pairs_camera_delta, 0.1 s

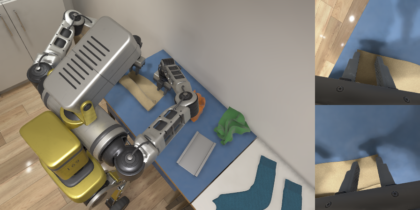R 25 -79 1193, -11 52 85, 78 58 -25, 34. L -135 -195 1244, -11 52 85, 85 49 -19, 31. Base. Camera 1789, 11 -52 -85

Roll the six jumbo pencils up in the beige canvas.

R: position x=-1 y=+3 z=+5 rotation rx=+0.1 ry=+0.0 rz=+0.0 | L: position x=+0 y=+3 z=+4 rotation rx=+0.1 ry=+0.1 rz=+0.0 | base forward=+0 left=+0 turn_left=+0.0
